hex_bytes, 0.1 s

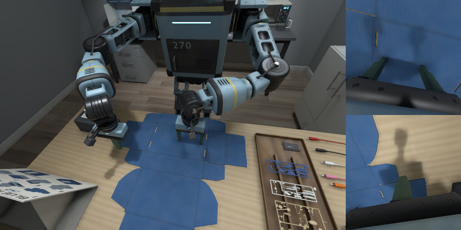R -251 540 392, 0 100 0, -97 0 23, 0. L 37 587 442, 0 100 0, -97 0 24, 84. Base. Camera 602, -5 70 72, 100 7 0

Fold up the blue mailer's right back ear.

800800800800800800FFF8028028068008008003CA800800800
